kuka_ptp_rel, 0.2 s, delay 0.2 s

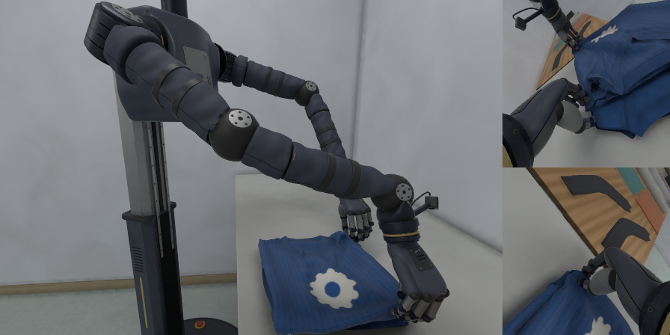R joints 52 6 -59 32 25 -65 79, 658 -173 68, -17 18 -97, 66 -71 -24, 3, tips 16 34 125, 21 52 126, 7 52 126, -13 48 122, -28 49 109. L joints 73 25 -136 67 41 15 42, 545 115 56, 6 -12 -99, -45 88 -14, 31, tips 15 -24 125, 21 -70 125, 4 -70 125, -13 -70 122, -27 -72 109. Torso joints 907. Base. Camera 541 -675 447, -36 90 -23, 93 37 -2

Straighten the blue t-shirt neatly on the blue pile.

R: PTP_REL {A1 -0.04, A2 0.08, A3 -0.01, A4 0.18, A5 -0.01, A6 -0.07, A7 0.05}
R: GRIP(0.0)
L: PTP_REL {A1 0.03, A2 -0.20, A3 -0.07, A4 -0.17, A5 0.03, A6 0.03, A7 0.14}
L: GRIP(16.7)
L: SET_thumb({thumb_x 0.0, thumb_y -2.4, thumb_z 0.0})
L: SET_index({index_x 0.0, index_y 2.5, index_z 0.1})
L: SET_middle({middle_x 0.0, middle_y 3.7, middle_z 0.1})
L: SET_ring({ring_x 0.0, ring_y 3.8, ring_z 0.0})
L: SET_little({little_x -0.1, little_y 3.8, little_z 0.1})
